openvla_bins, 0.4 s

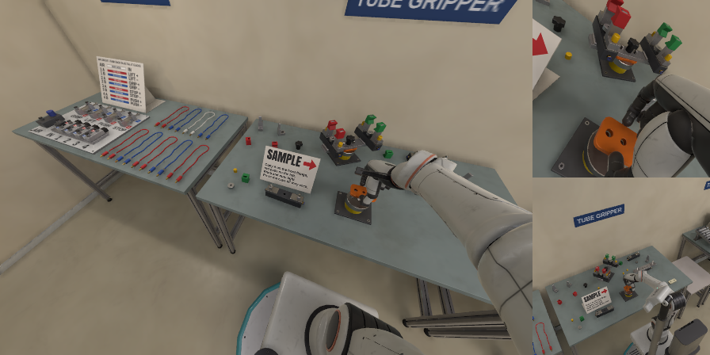R 358 55 666, -4 64 77, 35 -71 61, 29, tips 23 32 157, 23 101 158, 10 64 90, -15 61 80, -31 59 73. Base. Camera 643, 0 -65 -76

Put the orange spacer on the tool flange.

128 132 134 128 128 128 26 128 128 128 128 128 128 128 128 128 128 128 128 128 128 128 128 128 128
